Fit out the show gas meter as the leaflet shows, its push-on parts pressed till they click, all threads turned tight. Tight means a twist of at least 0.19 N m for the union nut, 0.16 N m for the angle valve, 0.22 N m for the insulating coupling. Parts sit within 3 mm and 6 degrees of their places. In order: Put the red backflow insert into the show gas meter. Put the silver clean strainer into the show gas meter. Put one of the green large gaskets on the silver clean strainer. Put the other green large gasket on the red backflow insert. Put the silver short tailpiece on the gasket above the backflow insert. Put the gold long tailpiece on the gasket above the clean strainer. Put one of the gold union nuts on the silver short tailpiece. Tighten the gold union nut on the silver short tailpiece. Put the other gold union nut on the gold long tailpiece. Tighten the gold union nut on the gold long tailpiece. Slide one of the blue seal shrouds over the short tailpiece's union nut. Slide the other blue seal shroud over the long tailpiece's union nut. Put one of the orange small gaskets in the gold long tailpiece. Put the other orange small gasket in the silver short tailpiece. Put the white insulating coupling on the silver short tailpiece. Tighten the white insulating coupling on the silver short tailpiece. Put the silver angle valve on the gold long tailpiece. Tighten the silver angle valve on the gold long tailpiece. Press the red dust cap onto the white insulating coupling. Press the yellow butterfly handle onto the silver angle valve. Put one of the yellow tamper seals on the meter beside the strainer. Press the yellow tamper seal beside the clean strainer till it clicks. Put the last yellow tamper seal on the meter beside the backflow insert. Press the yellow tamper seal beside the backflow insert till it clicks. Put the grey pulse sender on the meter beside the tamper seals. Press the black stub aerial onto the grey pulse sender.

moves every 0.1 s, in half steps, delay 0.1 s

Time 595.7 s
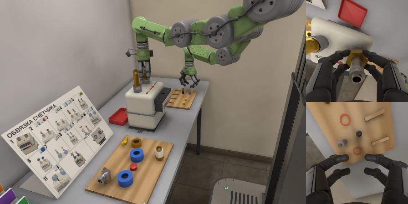C527 R548653601500600500423500564033t518475630i518524631m482524630r482476631e590583536 L481602530500600501514499599027t519521645i518478646m482479646r482521646e530539470

L503492497500606500500
L503492497500608500500
L503492497502606499500t499481492i501531486m501530486r501469486
L503490497502578499500t500491497i500515495m500514495r500485495
L503488497500538500500t500501500i500500501m500500501r500500501
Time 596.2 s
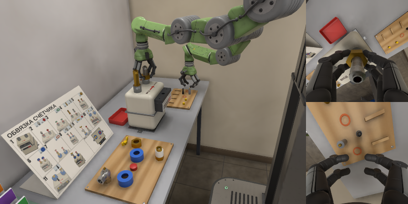C527 R548653601500600500423500564033t518475630i518524631m482524630r482476631e590583536 L481602530501600501589499545027t519521645i518478646m482479646r482521646e530535469

L503488497501512502500i500499500m500499500r500501500
Lt500501500i500499500m500499500r500501500
L504496494500468500500t500502500i500498499m500499499r500501499
L504502494499424498500t500504500i500497499m500498499r500502499
L504502494499398498500t500509501i500492500m500493500r500508500
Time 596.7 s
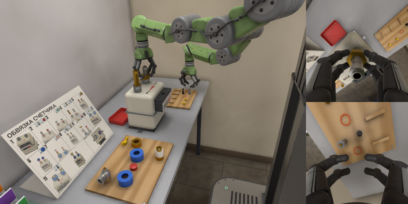C527 R549653601500600500423500564033t518475630i518524631m482524630r482476631e590583536 L481601531500600501586500551033t519524646i518475646m482474647r482524646e530535469

L502500495500394500500m500492499
L503500497500394500500t499506501m500493500
L505500496500392500500t499502500i500498500m500497500
L502498495500392500500m500500501
L502498495500392500500m500502500
